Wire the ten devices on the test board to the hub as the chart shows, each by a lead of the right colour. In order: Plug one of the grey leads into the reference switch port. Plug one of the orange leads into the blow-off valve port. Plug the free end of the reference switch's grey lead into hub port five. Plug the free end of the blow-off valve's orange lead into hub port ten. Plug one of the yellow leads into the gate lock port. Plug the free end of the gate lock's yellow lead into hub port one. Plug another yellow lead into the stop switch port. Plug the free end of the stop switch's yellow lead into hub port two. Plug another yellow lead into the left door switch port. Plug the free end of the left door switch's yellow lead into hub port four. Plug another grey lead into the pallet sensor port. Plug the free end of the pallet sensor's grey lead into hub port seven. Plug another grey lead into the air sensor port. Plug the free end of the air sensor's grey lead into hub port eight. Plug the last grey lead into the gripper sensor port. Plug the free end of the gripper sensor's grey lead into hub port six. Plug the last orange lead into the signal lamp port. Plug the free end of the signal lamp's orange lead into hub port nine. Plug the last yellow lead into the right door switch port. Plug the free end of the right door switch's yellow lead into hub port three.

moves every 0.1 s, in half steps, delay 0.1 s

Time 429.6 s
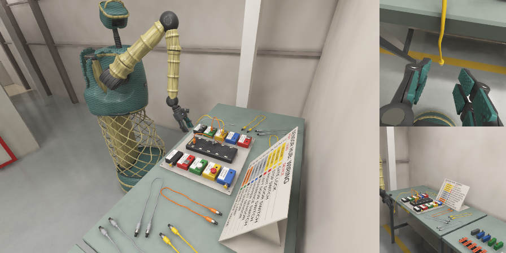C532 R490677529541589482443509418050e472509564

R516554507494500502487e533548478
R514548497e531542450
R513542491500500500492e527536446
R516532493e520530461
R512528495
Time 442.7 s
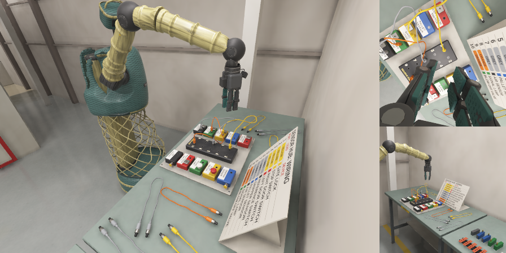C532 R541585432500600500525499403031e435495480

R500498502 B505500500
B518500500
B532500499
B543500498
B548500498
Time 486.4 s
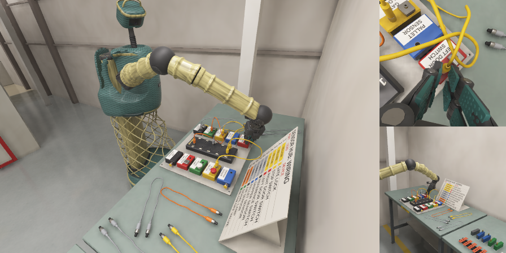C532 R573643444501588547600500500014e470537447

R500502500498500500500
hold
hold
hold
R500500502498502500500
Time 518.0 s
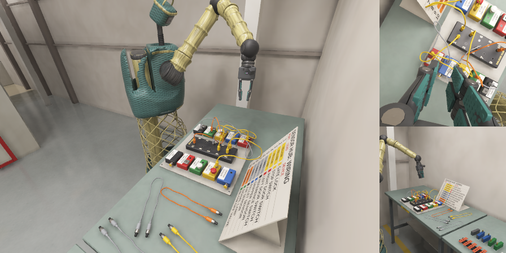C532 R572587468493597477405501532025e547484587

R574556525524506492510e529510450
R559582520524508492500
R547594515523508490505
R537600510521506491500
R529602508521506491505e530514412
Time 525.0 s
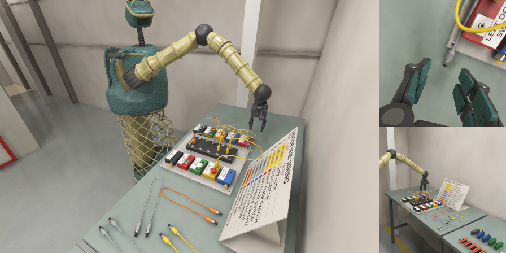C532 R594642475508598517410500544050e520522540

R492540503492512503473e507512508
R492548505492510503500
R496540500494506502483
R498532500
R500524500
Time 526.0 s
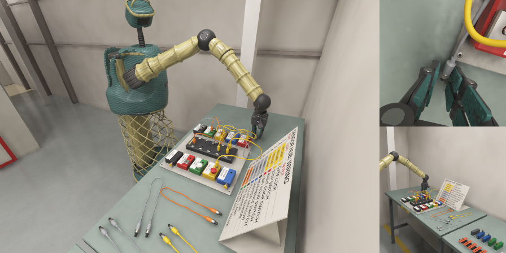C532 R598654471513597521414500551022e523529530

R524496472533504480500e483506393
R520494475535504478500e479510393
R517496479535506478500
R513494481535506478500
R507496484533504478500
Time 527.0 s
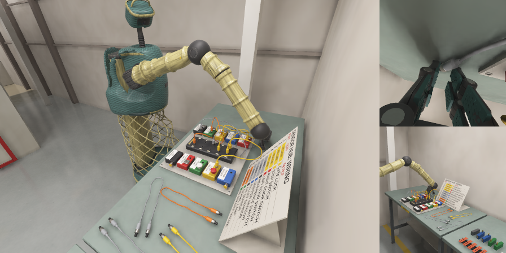C532 R603653462545560566417500556022e510537484

hold
R500498504502500498500
hold
R498500500
hold
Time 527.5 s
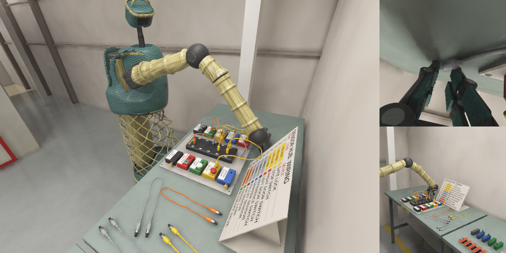C532 R603653461547554570417500556022e508540478

hold
hold
hold
hold
hold
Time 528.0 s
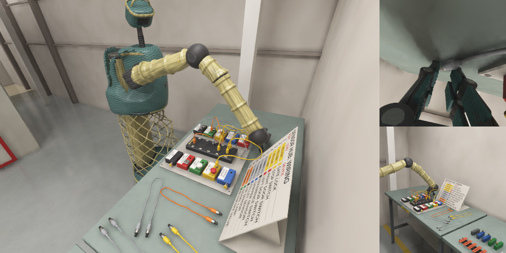C532 R603653461547554570417500556022e508540478

hold
hold
hold
R490500493502502500500
R481500483502504498500
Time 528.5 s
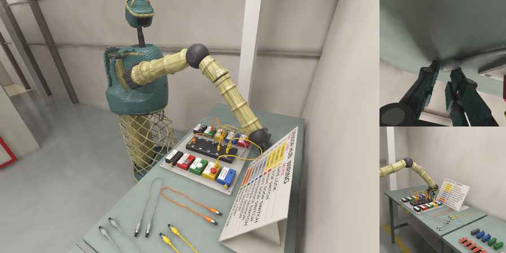C532 R602653461548554570417500556022e508540478

R479502481
R485504489
R494504496
hold
R498502500500500500490
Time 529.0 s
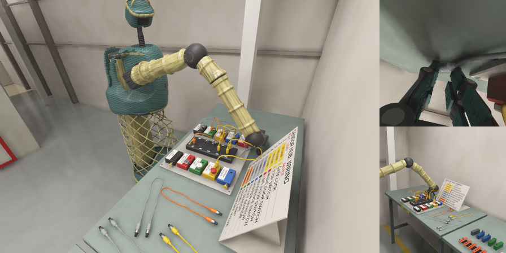C532 R599653458549553569418501557022e506539475

R498502500500500500490
R500502500500500500480
hold
hold
hold
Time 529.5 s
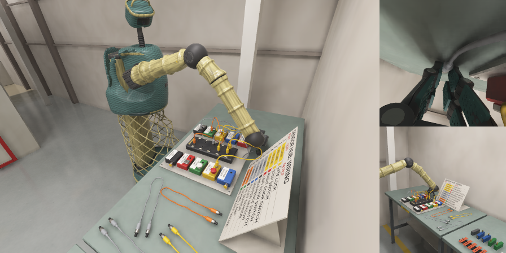C532 R599653458549552570418500557013e506539475

hold
hold
hold
hold
R505500508
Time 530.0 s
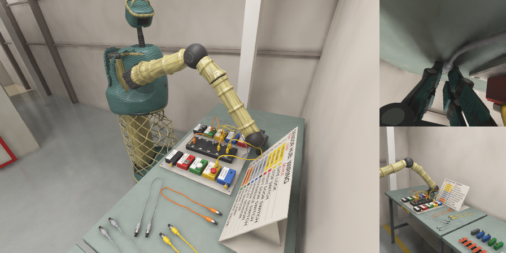C532 R599653458549552570418501557013e506539475

R509498511498500500514
R507496512
R502498506
R500498502
hold
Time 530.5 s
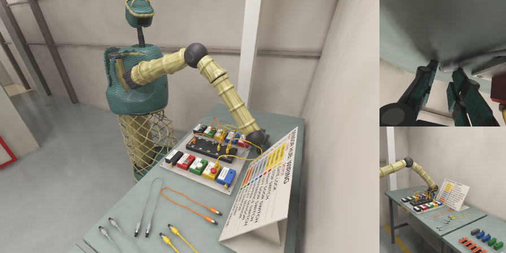C532 R600653460549553569418501557028e506539476

hold
R498498500
R491498491
R487500483
R489502485
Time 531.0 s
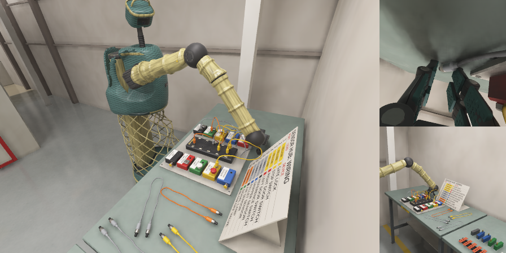C532 R599653458549553569418501557028e505539475

R496504494
hold
hold
R500502502500500500473
hold
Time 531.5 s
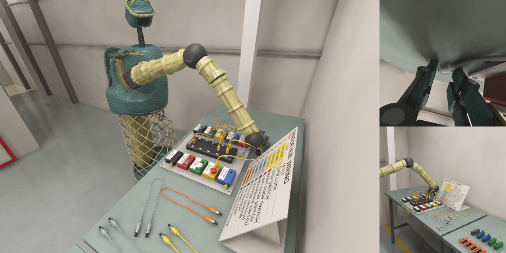C532 R598653457549553569418501557028e505539474

hold
hold
hold
hold
hold
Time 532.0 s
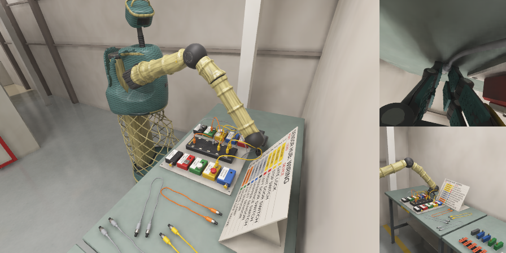C532 R598653457549553569418501557014e505539474

hold
hold
hold
R500502502500500500510
R500500502500500500507
R500500500
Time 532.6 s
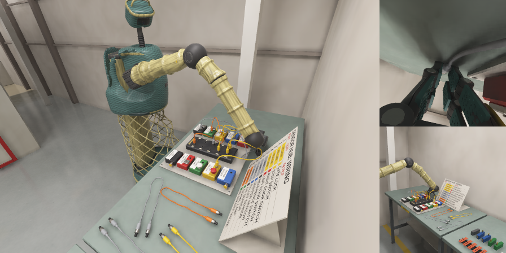C532 R598653457549553569418501557019e505539474

R496498494504500498500
R491498489508500495479e493512484
R493500490
R498504498
hold
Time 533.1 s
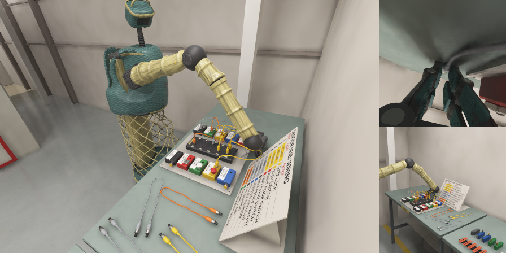C532 R597653455550549571418500557014e504541472

hold
hold
hold
R500480502498498502500
R502454502494496504500
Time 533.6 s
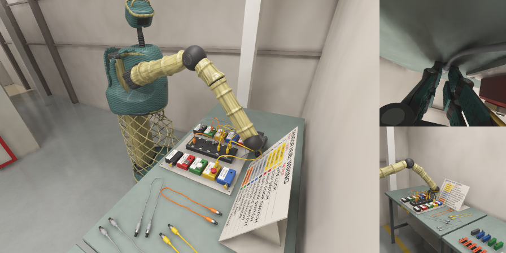C532 R597653455550549571418500557013e504540472

R500422502488490507500
R496404504483486509500e501430550
R490396505479482511500e502424562
R484398507477482514500e500426566
R474398508477480514500e494426567
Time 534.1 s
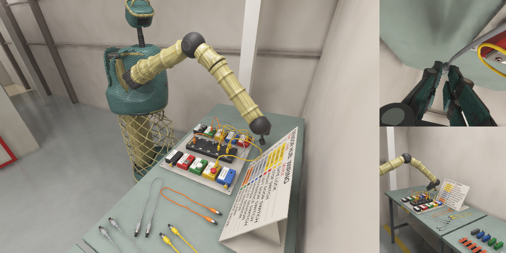C532 R595631455538563568412501548013e503522485

R466400508475478514500e492428569
R460400509473478512500e489428573
R456406509471478512500
R447408511471476512500
R441412512469476510500
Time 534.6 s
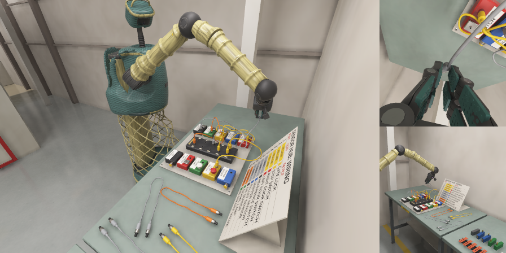C532 R585605457519581556405501531013e499502504

R433420512466476508500
R425426513466474508500e470434600
R417436513466474508500
R409446514464474506500
R402464510464474504500
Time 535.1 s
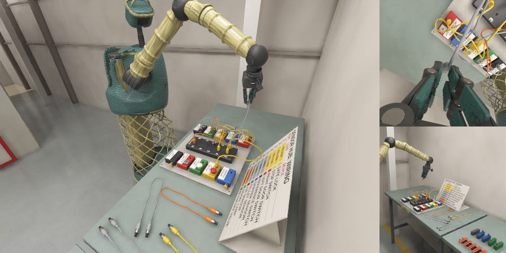C532 R566586460504595531400501509013e489484529

R396478511464474502500e455454603
R396498509466476500500e456462601
R398516507466476500500e456470591
R402536504466476498500e457474573
R408552502468478496500e444466540
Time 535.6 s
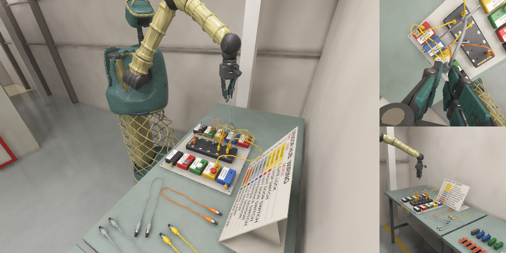C532 R539585463501600501401501486013e477473553

R416564501468478496500e451470519
R426574499470478494500e467480510
R438584496471478492500
R445590493471480492500
R455594489473480492500
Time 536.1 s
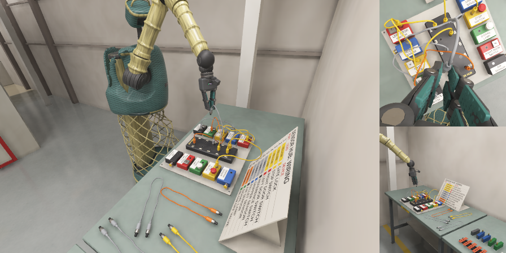C532 R519604462510596474406501466013e468467551

R463596488475480490500
R475596488477482489500
R485592485479484489500
R495578486486490493500
R499560490492494497500
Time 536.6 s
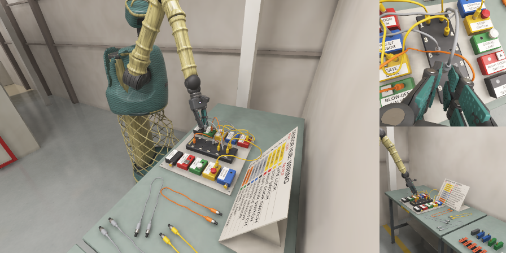C532 R513629458523588458412500452013e471471525

R500544494
R500532498
R500518500
R500508500
hold
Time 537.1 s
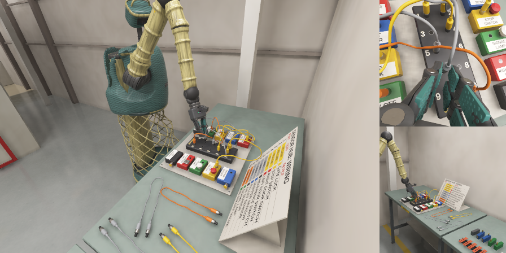C532 R513638456525587456413499450013e476476517

hold
hold
R500504502
R500508502
R500508502
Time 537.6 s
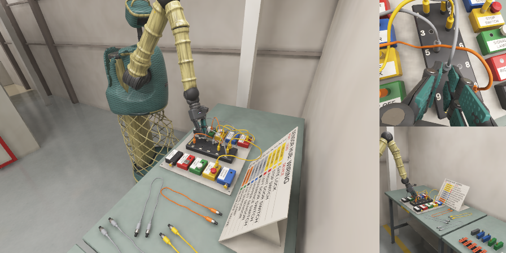C532 R513639457525587456413499450013e476476516

R500508500
R498508500
R500510502
R500512502
R500512500
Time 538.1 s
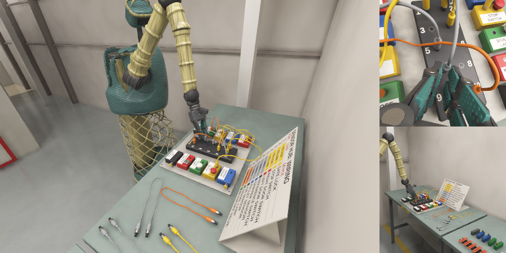C532 R513642457525586456413499450013e478478514

R500514500
R500516500
R500518500
R500520500502500502500
R500522500
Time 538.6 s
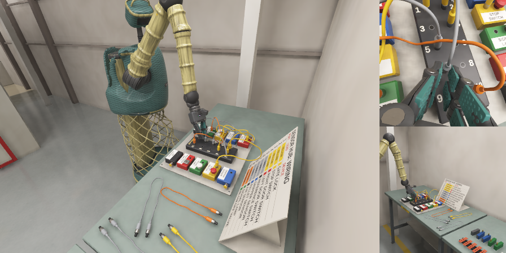C532 R513644457525586455413499450014e480480512

R500520500
R500524500
R502502498500500500500
R500502500502500502500
hold
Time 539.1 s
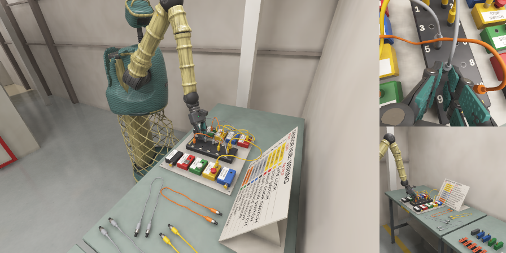C532 R513644457526585455413500450014e480480512

R500502500
hold
hold
R500500500500500500500
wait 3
R500500500500500500511
hold
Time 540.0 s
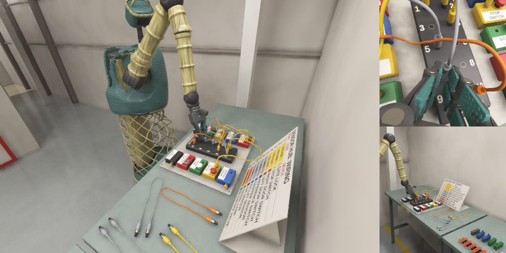C532 R513644457525585455413500450014e480480512

hold
hold
R500500502
R493480512502500502500
R484452527
R476424540
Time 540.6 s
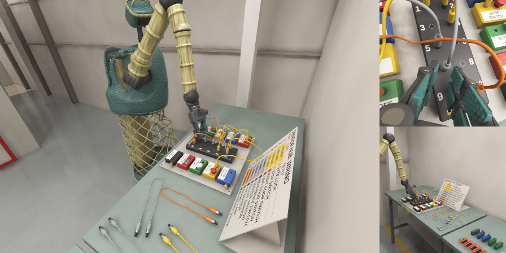C532 R512642458525586456413500450025e478479514

R475412544500500502500
R475408542506500504500
R476408538512500507503
R470406528519500511500
R463404518521500513500
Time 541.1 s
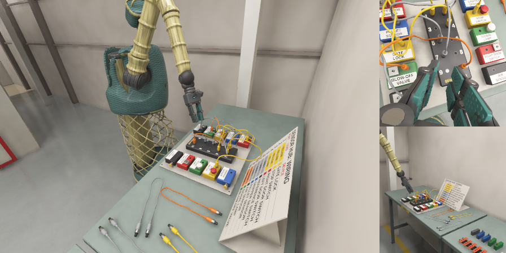C532 R504615469521590463413499450028e456462544

R456408503523500515500
R447414487525500514500
R440422472525500514500
R436428464525500514500
R433434456525500514503e475494488
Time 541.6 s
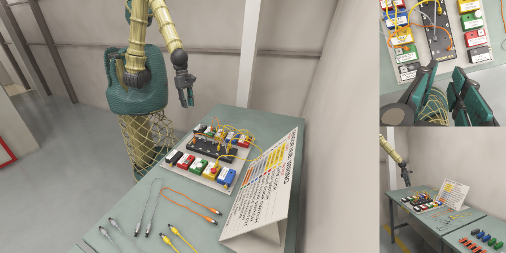C532 R489593466510598483414500450028e437455551

R431440450523502515500e495498484
R433448448519502515500e501500478
R435456448515500511500e519504485
R454472463508500507500e530508496
R483488485e522506501
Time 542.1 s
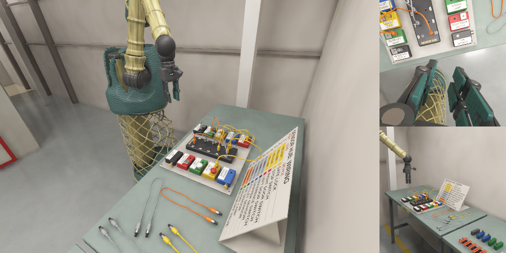C532 R473580454502600499413501450031e436455548

R498498498e514506503
R500500500500500502500
hold
hold
B500500502
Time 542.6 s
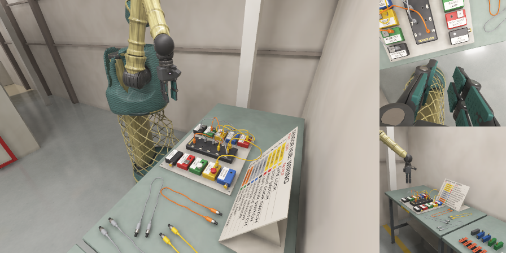C532 R472580453500600500413500450031e439455548

B498500507
B497500513
B495500520
B494500526
R502498502 B492500532
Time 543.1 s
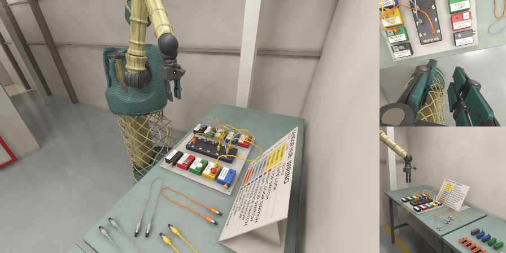C532 R479580458500600500416500445031e440455551

B491500538
B490500544
R500500502 B488499550
B486499554
B486499558
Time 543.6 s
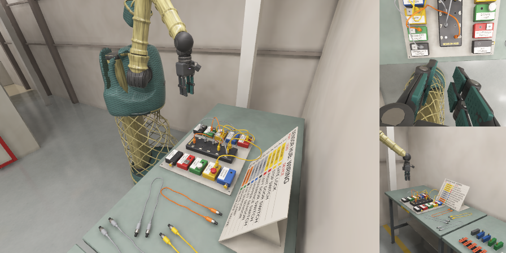C532 R497580475500600499427499432031e443455559

B485499563
R502500502 B483499568
B482499571
B482499575
B481499578
